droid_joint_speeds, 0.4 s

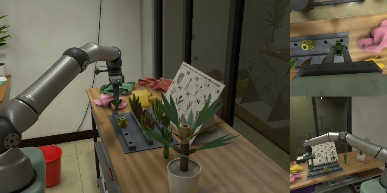R joints -40 61 23 47 -21 75 58, 500 530 126, 0 -1 -100, 1 100 -1, 26. Torso joints 505. Base. Camera 229 -918 703, 26 89 -37, 96 -29 -2

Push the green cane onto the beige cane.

[0.27, -0.48, -0.01, 0.50, 0.08, 0.02, -0.04, 1.00, 0.000, 0.000, 0.000, 0.000]
